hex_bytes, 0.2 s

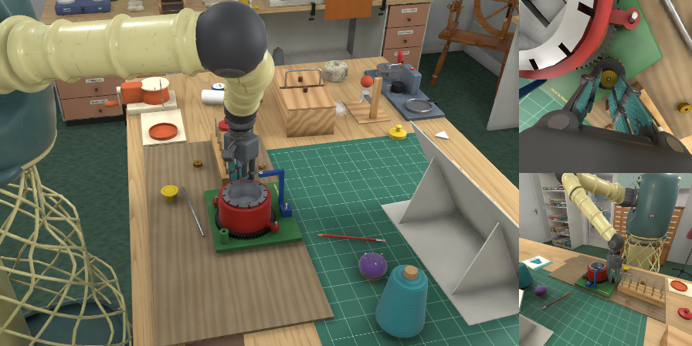R -44 853 1149, 0 100 0, -74 0 67, 24. Base. Camera 919, 0 58 81, 100 0 0

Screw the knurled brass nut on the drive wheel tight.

80A7FE80080080086ADCE800800800
